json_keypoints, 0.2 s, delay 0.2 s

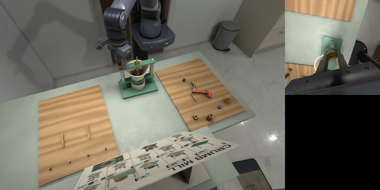R 481 -343 1048, 0 -1 -100, -91 -42 0, 29. Base. Camera 1036 -458 1582, -53 22 -82, 37 93 0
{"arm": {"points": [480.7, -342.3, 1167.8, 503.4, -333.0, 1047.8, 458.9, -353.3, 1047.8]}, "base": [0.0, 0.0, 0.000]}

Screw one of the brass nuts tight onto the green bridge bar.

{"arm": {"points": [480.9, -341.9, 1166.1, 491.4, -344.9, 1046.1, 471.9, -340.5, 1046.0]}, "base": [0.1, 0.1, 0.000]}
